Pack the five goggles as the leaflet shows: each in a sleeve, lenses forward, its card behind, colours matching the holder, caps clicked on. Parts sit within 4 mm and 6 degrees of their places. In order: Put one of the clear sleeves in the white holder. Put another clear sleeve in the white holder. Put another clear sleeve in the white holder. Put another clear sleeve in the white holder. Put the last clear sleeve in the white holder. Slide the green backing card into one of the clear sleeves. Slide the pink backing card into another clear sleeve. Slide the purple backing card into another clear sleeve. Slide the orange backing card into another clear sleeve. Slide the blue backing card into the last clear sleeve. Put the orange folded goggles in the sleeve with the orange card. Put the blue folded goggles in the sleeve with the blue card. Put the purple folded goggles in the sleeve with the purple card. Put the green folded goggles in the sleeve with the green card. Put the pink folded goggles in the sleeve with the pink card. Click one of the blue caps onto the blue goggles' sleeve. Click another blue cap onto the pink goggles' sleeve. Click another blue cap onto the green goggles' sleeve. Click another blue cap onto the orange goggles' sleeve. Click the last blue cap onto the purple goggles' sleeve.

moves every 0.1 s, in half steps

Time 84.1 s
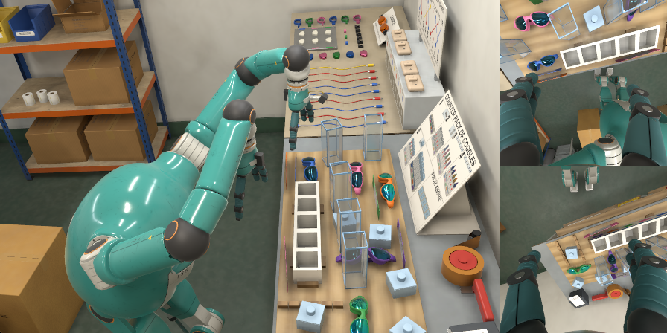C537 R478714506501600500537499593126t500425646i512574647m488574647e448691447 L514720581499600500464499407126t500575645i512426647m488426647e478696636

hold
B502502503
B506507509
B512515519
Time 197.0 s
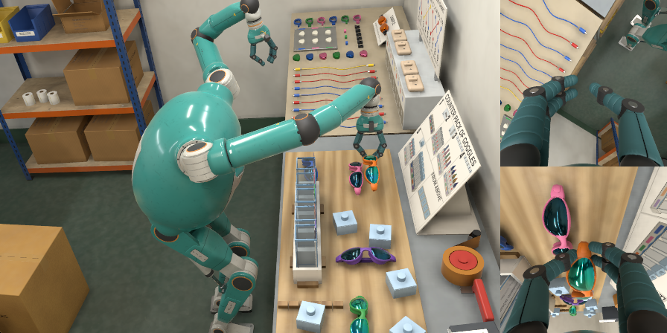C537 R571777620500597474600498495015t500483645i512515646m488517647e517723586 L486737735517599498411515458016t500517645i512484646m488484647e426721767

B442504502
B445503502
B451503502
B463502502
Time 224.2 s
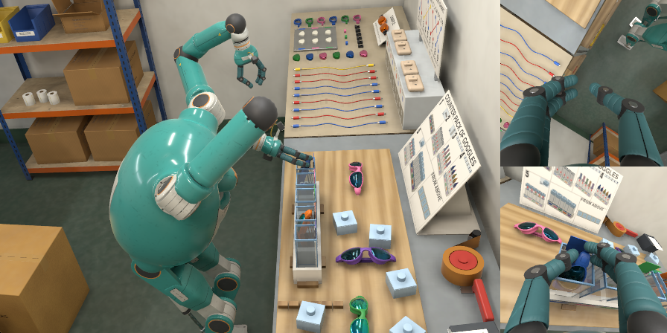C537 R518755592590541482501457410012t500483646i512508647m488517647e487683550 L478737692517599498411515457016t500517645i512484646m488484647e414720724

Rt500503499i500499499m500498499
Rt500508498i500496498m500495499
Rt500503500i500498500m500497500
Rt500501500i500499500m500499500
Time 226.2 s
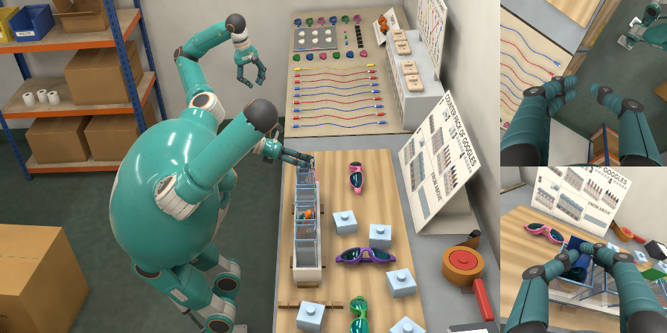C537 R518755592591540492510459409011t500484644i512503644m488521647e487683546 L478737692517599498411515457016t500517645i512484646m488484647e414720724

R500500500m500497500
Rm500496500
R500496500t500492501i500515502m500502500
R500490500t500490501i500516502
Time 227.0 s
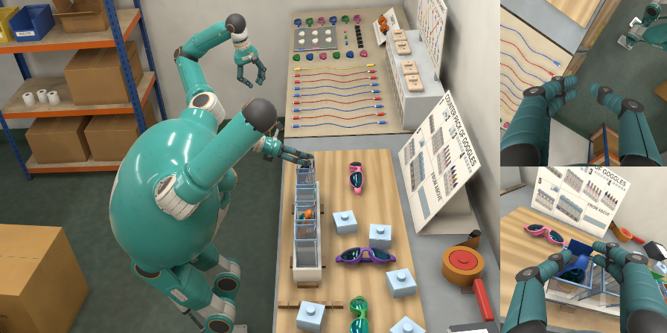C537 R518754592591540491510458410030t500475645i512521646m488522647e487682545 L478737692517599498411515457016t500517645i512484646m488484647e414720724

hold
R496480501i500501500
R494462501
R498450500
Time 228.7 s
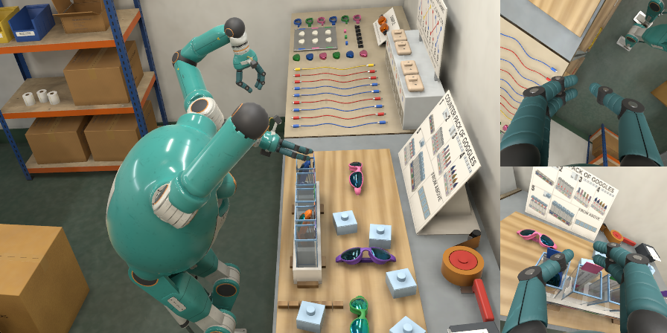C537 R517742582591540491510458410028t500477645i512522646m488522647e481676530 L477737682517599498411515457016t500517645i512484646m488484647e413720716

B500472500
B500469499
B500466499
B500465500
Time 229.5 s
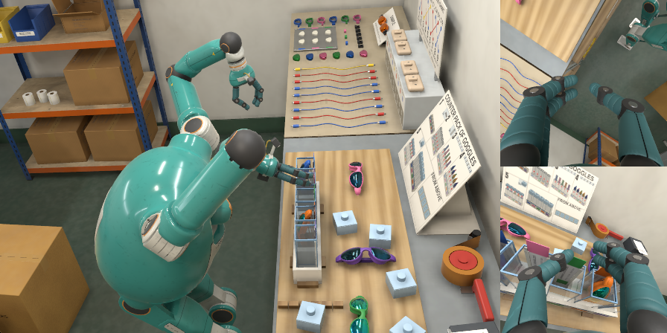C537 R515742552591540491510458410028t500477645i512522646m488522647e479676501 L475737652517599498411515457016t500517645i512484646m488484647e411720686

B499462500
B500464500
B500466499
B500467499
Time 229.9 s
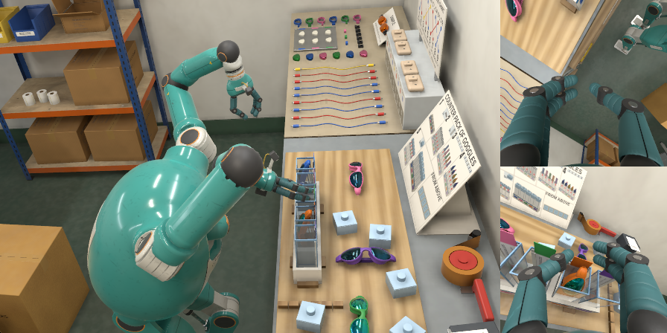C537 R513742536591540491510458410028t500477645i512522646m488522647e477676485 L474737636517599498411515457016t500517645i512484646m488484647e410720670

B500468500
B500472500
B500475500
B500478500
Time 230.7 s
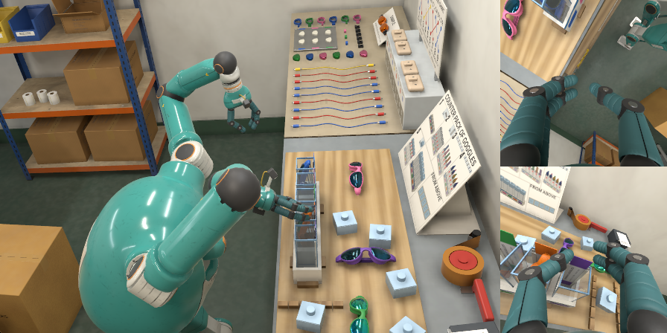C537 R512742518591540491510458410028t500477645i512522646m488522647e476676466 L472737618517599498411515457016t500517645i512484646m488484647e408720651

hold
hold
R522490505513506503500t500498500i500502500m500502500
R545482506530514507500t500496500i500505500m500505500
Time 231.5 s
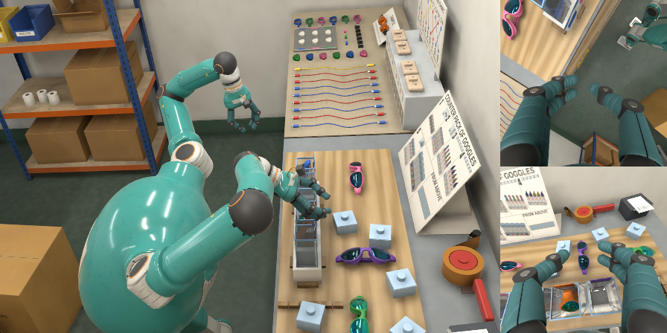C537 R526739520581559491479515404045t500468645i512530647m488530647e482682454 L472737618517599498411515457016t500517645i512484646m488484647e408720651

R546508506575556521500t500491500i500510500m500510500
R544516504573560522500t500497500i500504500m500504500e523534486
R540524505569564523500t500492500i500509500m500509500
R536530506565568524500t500494500
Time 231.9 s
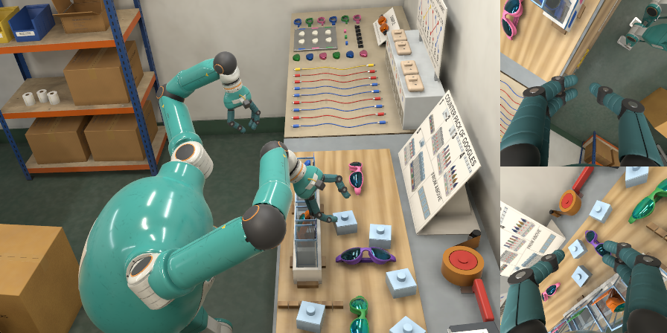C537 R535743521565576494435551444060t500461645i512538647m488538647e487690451 L472737618517599498411515457016t500517645i512484646m488484647e408720651

R532536505561572523500
R528538504557576524500
R523542501551578525500e520536508
R519542502547580524500e516532508
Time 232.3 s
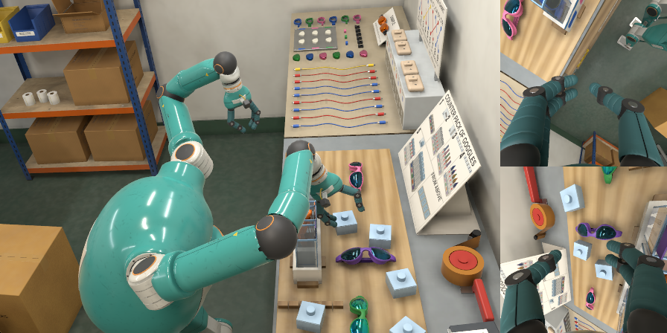C537 R541752521547588495412547511067t500458645i512542647m488541647e493699452 L472737618517598498411515457016t500517645i512484646m488484647e408720651

R517544502542584523500e517536510
R515546503539586526500e517538512
R513544501533586527500e514532515
R513546501529588526500
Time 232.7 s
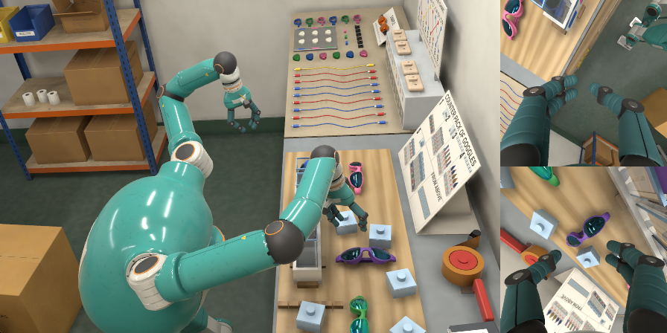C537 R543762521526597498434520573067t500458645i512542647m488541647e496707455 L472737618517599498411515457016t500517645i512484646m488484647e408720651

R510548500522590526500
R508548500519590526500
R507550503512584526500
R506554501507574523500e507532523
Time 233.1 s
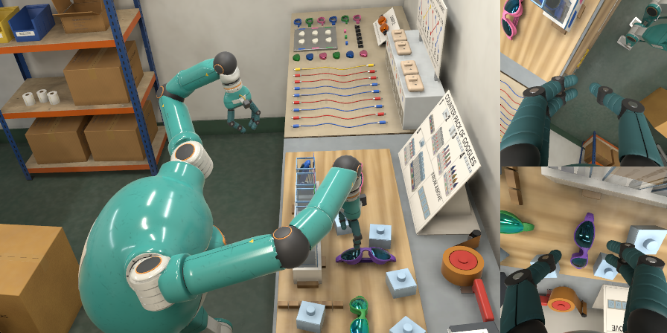C537 R544773522505600500491501600067t500458645i512542647m488541647e499716460 L472737618517599498411515457016t500517645i512484646m488484647e408720651

R504546501504548516500
R502536500502524508500
R500522500500510502500
hold
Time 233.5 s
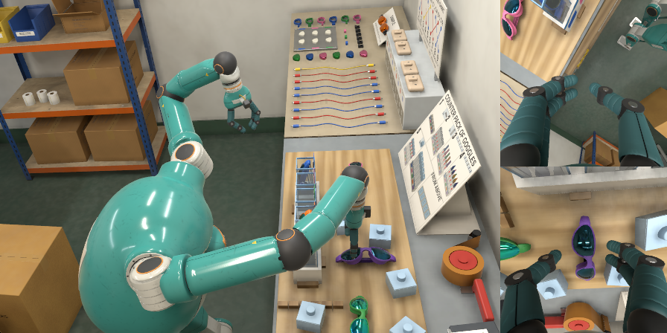C537 R545780522500600500509500600067t500458645i512542647m488541647e500720462 L472737618517599498411515457016t500517645i512484646m488484647e408720651

hold
hold
R502532500502500500500
R502562500504502499500
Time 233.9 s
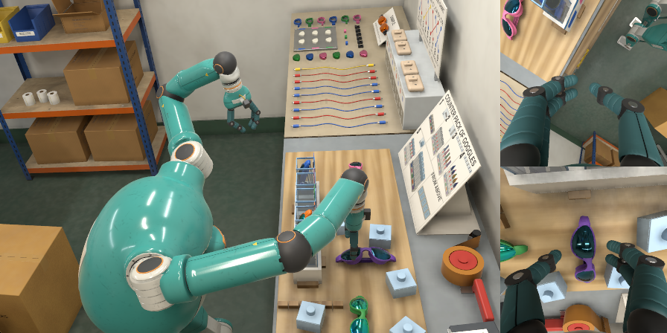C537 R545785522500600501509499600067t500458645i512542647m488541647e500721462 L472737618517599498411515457016t500517645i512484646m488484647e408720651

R502564500
R502546501t500504500i500496500m500496500
R500532502t500512500i500488500m500488500
R500522500t500512500i500488500m500488500
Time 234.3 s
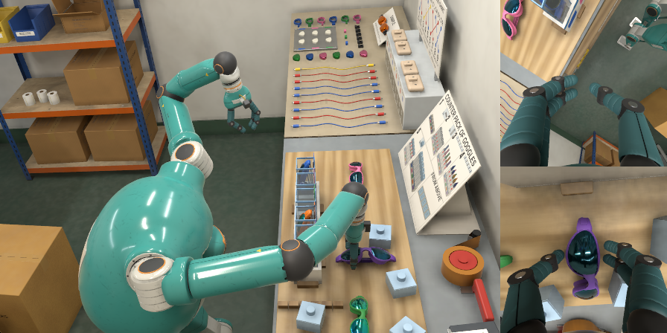C537 R545794522500600502510498599053t500465646i512535647m488535647e501728461 L472737618517599498411515457016t500517645i512484646m488484647e408720651

Rt500512500i500488500m500488500
R500498500t500504499i500497499m500496499
R499476496500496500500t500514496i500489497m500489497
R498458492500484500500t500525491i500481495m500481494e496472491
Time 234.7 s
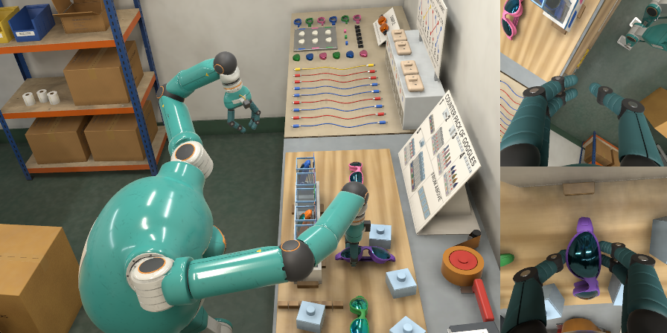C537 R545791521500600502507498600039t500472645i512528646m488528646e501728461 L472737618517599498411515457016t500517645i512484646m488484647e408720651

R499452486500452498500t500531487i500476493m500476492e497470486
R498456482500422500500i500477493e496478484
R497460478500408500500t500530487i500476492m500476492
R497464478500404500500t500528489i500477493m500477493
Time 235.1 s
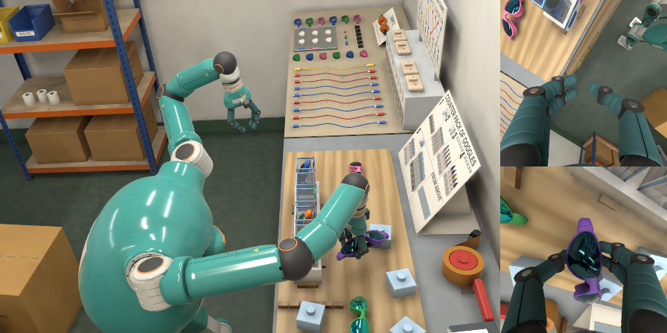C537 R544782517500600502452498588036t500474644i512527646m488527646e500722457 L472737618517599498411515457016t500517645i512484646m488484647e408720651

R496488476500404500500
R497506478500406500500e502508481
R498526484500406500500e504514489
R500536490500406500500t500527490i500478494m500479494e502520491
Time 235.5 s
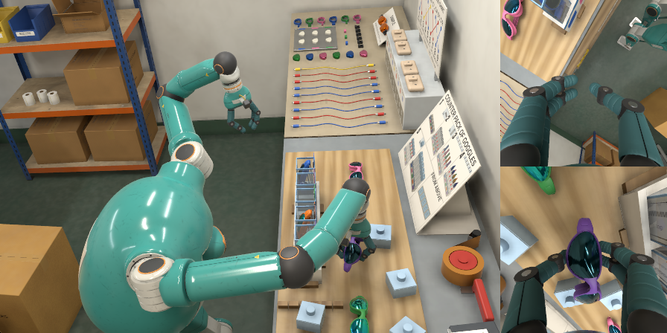C537 R544785513499600501406499535036t500474644i512527646m488527646e501724453 L472737618517599498411515457016t500517645i512484646m488484647e408720651

R499542496500408502500e501526496
R500542498500416502500t500526490e502528500
R500540500500444500500
R502530500502476500500
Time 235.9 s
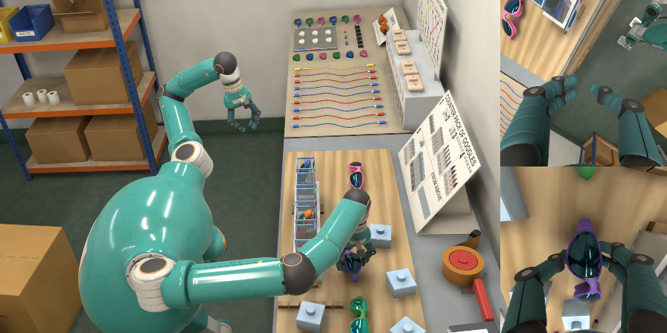C537 R544793513498600500401498485037t500474645i512527646m488527646e501730453 L472737618517599498411515457016t500517645i512484646m488484647e408720651

R500518500t500524491i500480494m500480494
R500508500500498500500t500519494i500485496m500485496
Rt500506498i500495499m500495499
Rt500499500i500501500m500501500
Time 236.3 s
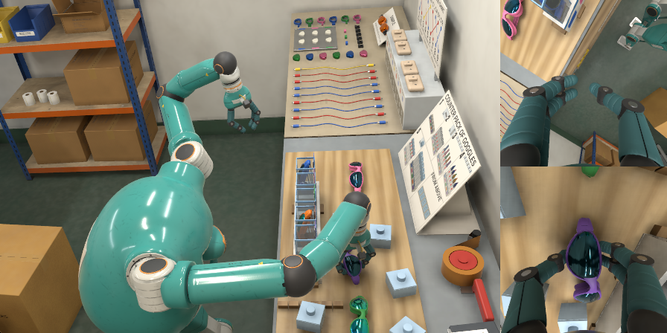C537 R544795513498600500401498483039t500472645i512528646m488528646e501732453 L472737618517599498411515457016t500517645i512484646m488484647e408720651

Rt500498500i500502500m500502500
Rt500498500i500503500m500503500
Rt500497500i500504500m500504500
Rt500487500i500512500m500512500
hold
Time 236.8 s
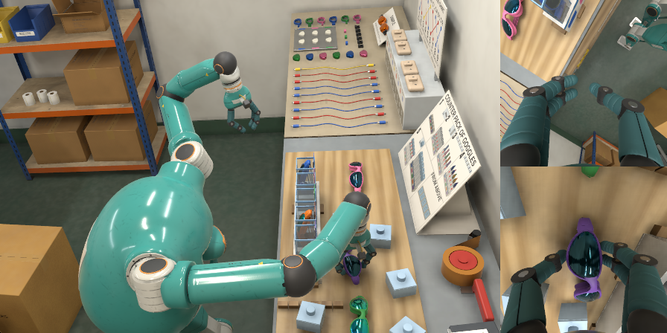C537 R544795513498600500401498484050t500466645i512534646m488534647e501732453 L472737618517599498411515457016t500517645i512484646m488484647e408720651

hold
hold
hold
R500498500
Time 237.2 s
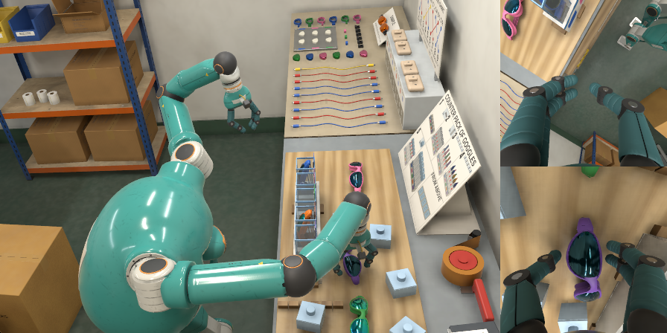C537 R544795513498600500401498484067t500458645i512541646m488541646e501732453 L472737618517599498411515457016t500517645i512484646m488484647e408720651

R500494500
R500478498
R501462496504500501500t500505500i500496500m500496500
R503456477521500503500i500495500m500495500
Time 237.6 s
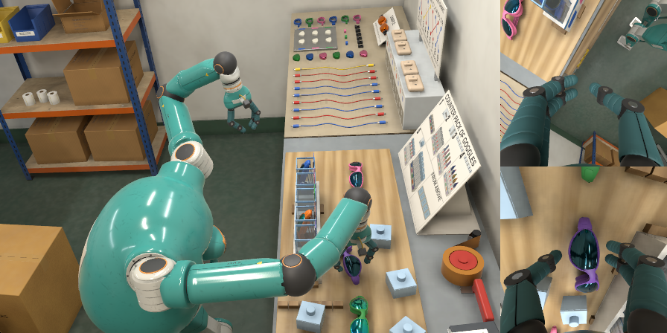C537 R544789512497600503401498483063t500460645i512540646m488540646e501730452 L472737619517599498411515457016t500517645i512484646m488484647e408720651

R504462456537498508500t500505500i500495500m500495500
R505474443545496510500t500505500i500495500m500495500e480518398
R507484443545496508500t500503500i500498500m500498500
R506492455532498505500t500513498i500490499m500490499
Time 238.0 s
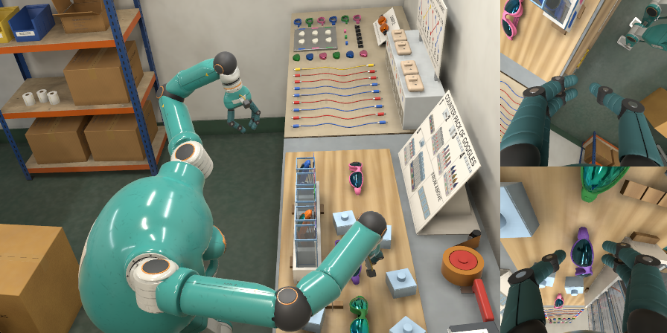C537 R545784501492594533402498481053t500465645i512535646m488535647e497733432 L472737618517599498411515457016t500517645i512484646m488484647e408720651

R503498469517500504500t500504500i500497500m500496500
R501500485509500502500t500514497i500489498m500488498
Rt500495502i500502501m500503501
R500500500m500504501
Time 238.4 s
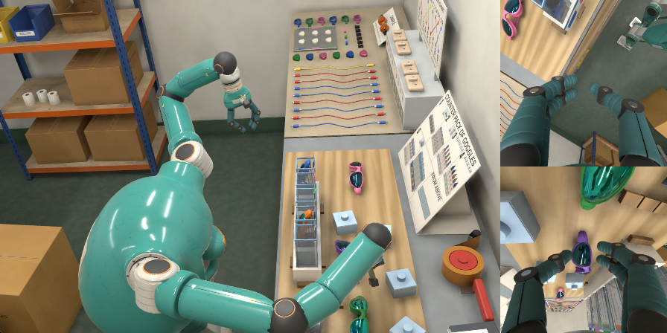C537 R545784498491592539402498480040t500472645i512529646m488529646e495735426 L472737618517599498411515457016t500517645i512484646m488484647e408720651

Rt500491502m500506501
Ri500503500
hold
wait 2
R497526513500496500500
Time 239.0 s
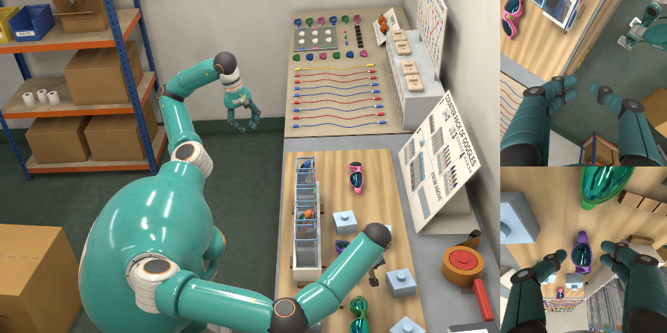C537 R545784498491592539402498481050t500466646i512533646m488533647e495735426 L472737618517599498411515457016t500517645i512484646m488484647e408720651

R494552526502494500500
R494556526
R496544519
R497530513e501508506
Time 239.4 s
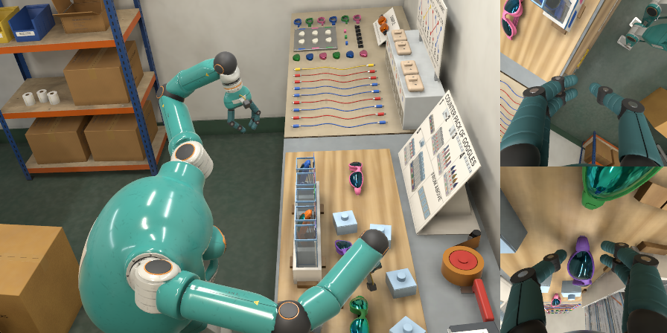C537 R544794503490591539403498478050t500466646i512533646m488533647e496741429 L472737618517599498411515457016t500517645i512484646m488484647e408720651

R498518509
R499508504
hold
Rt500505500i500496501m500496500
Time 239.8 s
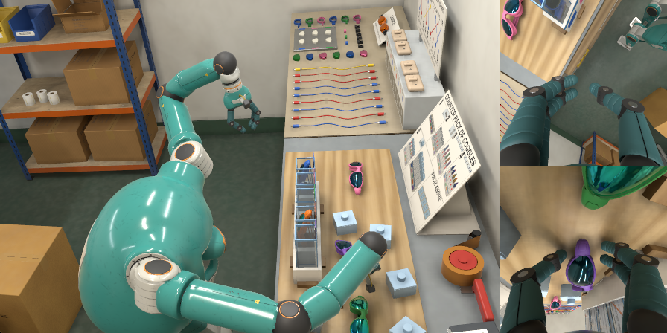C537 R544797504490591539402499478050t500466646i512533646m488533647e496742430 L472737618517599498411515457016t500517645i512484646m488484647e408720651

Rm500495500
Rt500506500m500495500
Rt500506500i500495500m500495500
Rt500506500i500494500m500495500
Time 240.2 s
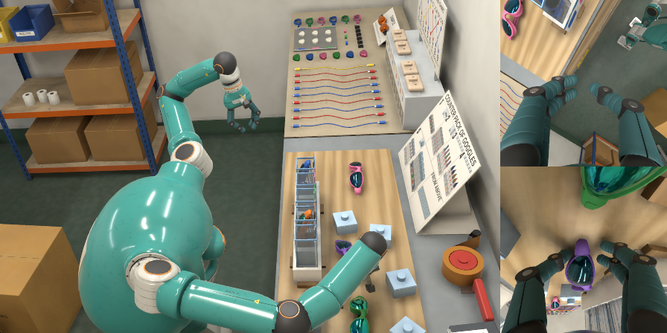C537 R544796504489592539403498478039t500473646i512532647m488527647e497742430 L472737618517599498411515457016t500517645i512484646m488484647e408720651

Rt500506500m500495500
Rt500506500m500495500
Rt500506500m500495500
Rt500506500m500495500
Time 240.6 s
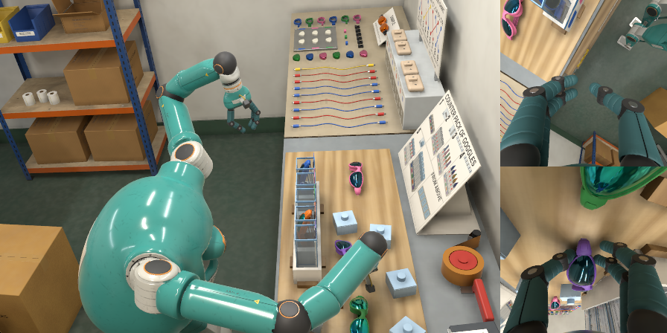C537 R544796504489592539403498478030t500480646i512532647m488522647e497742430 L472737618517599498411515457016t500517645i512484646m488484647e408720651

Rt500501500i500498500m500499500
Rt500511496i500489498m500491497
Rt500522489i500480494m500481492
Rt500530483i500472491m500474489
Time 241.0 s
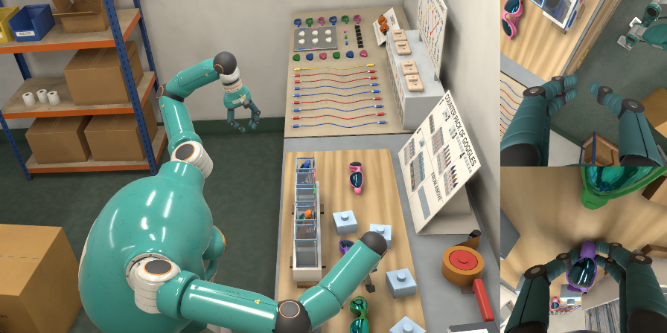C537 R544797504489592539402498478018t500487643i512523645m488520646e497742430 L472737618517599498411515457016t500517645i512484646m488484647e408720651

Rt500522488i500484495
Rt500517493i500490498m500478492
Rt500516493
hold
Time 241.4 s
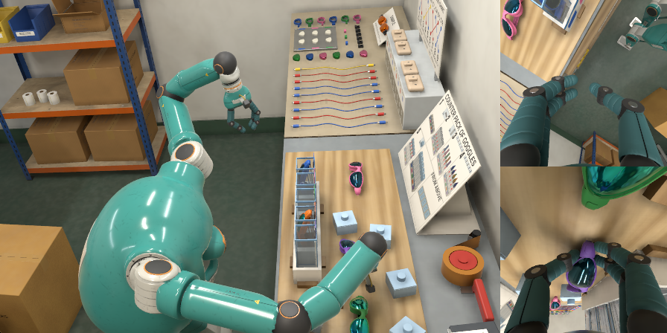C537 R544797504490591539402499478017t500487644i512522645m488520646e497742430 L472737618517599498411515457016t500517645i512484646m488484647e408720651

R500498500t500517492
R500476500
R500448500500498498500
R498416500497492486500
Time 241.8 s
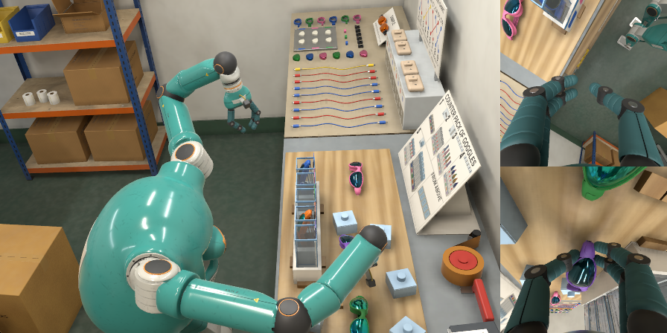C537 R544789504491592538403500477017t500487644i512522645m488520646e497739429 L472737618517599498411515457016t500517645i512484646m488484647e408720651

R496398501496486474500
R494388501490476459500e488426482
R492390500486468448500e483420481
R490392502480466443500e480424486
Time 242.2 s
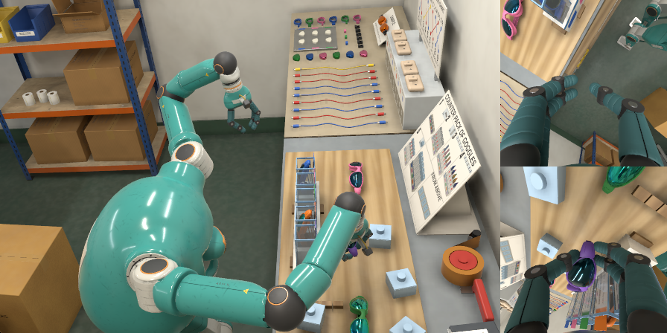C537 R543765504515594531414528457017t500487644i512522645m488520646e494724426 L472737618517599498411515457016t500517645i512484646m488484647e408721651

R488394503477466444500e480428494
R487394505471466445500
R484396504467468446500
R479394507461468448500
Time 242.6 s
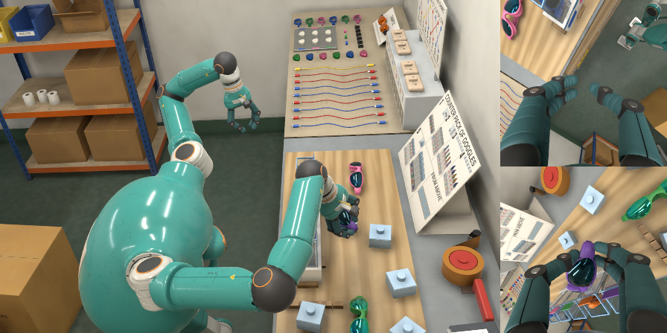C537 R541742505547586517444545430017t500487644i512522645m488520646e490709426 L472737618517599498411515457016t500517645i512484646m488484647e408720651

R473396508458470450500
R465400510454472453500e474426529
R456406512453476456500e469424534
R444412515449478457500
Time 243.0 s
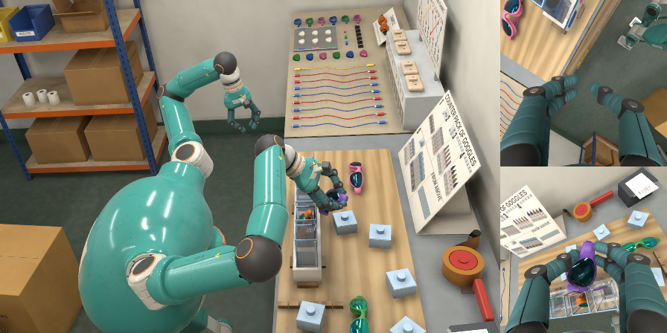C537 R533720507573568502474530408017t500487644i512522645m488520646e484693432 L472737618517599498411515457016t500517645i512484646m488484647e408720651

R432422518445482459500i500491498m500478491
R419442523446486463500
R413466524452490470500t500518491i500490497m500477490
R423498520466494479500t500518492
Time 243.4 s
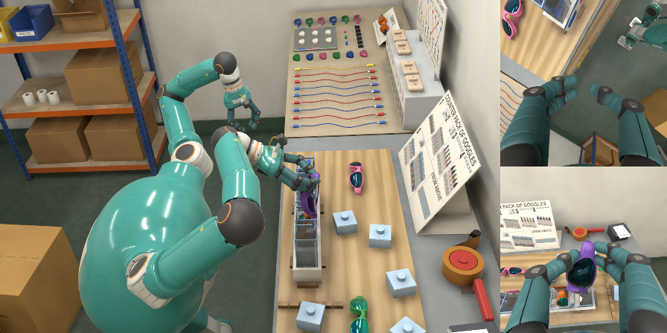C537 R515708512588545488488498401017t500487644i512522645m488519646e477679444 L472737618517599498411515457016t500517645i512484646m488484647e408720651

R440524514481498490500t500521490i500488496m500474489
R465534508t500520490m500475489
R484532504t500517492i500491498m500478491
R496520501i500492498
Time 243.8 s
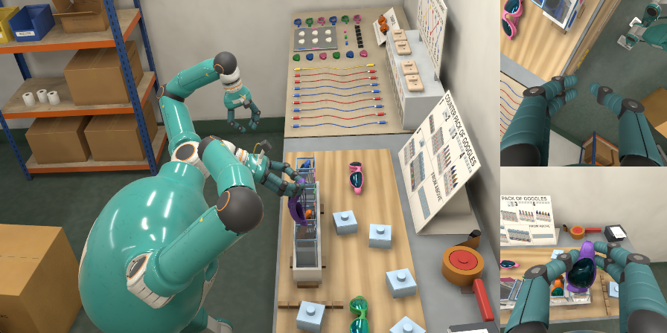C537 R509715514590542486488493401017t500486644i512522645m488519646e477677451 L472737618517599498411515457016t500517645i512484646m488484647e408720651

R500508500
R500502500500500500500
R500500500
hold
hold
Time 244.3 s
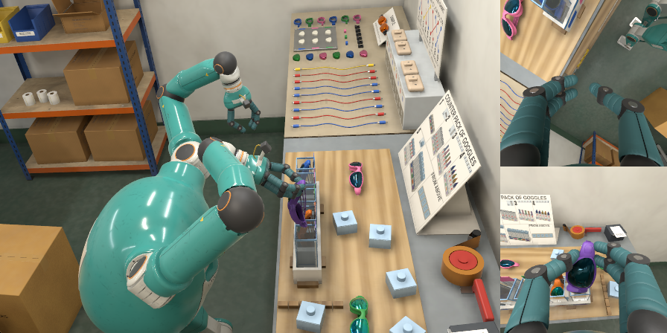C537 R509715514590542486488493401017t500486644i512522646m488519646e477678451 L472737618517599498411515457016t500517645i512484646m488484647e408721651

R503498503494500499500
R503498505487498499500
R504500507484496500500
R506502507485496499500e493490512
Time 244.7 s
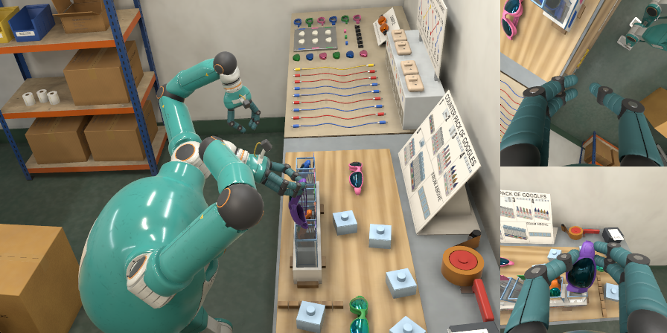C537 R509715514590541484490485402017t500486644i512522646m488519646e477677453 L472737618517599498411515457016t500517645i512484646m488484647e408721651

R505512503491498498500e488486511
R502526501e488488509
R502542500e500500510
R504550499e513512513
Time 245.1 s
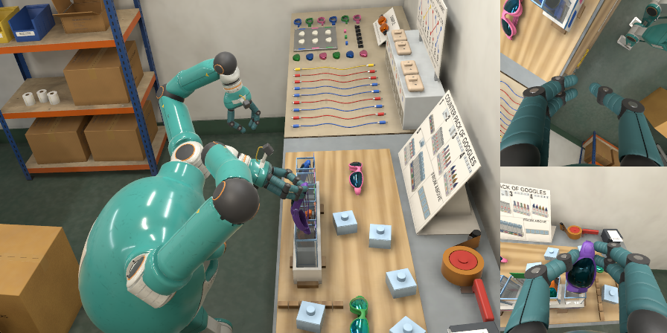C537 R510720515590539483490481402017t500486644i512522646m488519646e475675456 L472737618517599498411515457016t500517645i512484646m488484647e408720651

R506560501
R506568499
R506574499502500500500
R504580499503500497500e520524532
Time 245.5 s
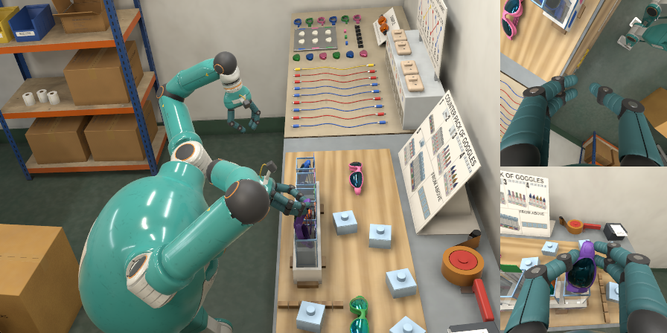C537 R512735515590539484490482402017t500486644i512522646m488519646e481681460 L472737618517599498411515457016t500517645i512484646m488484647e408720651

R500582500505500495500e510516545
R498580500505500495500t500518492i500491497m500476489e513524548
R496562501503500495500t500517493m500477490
R498542500501500496500t500516493i500492498
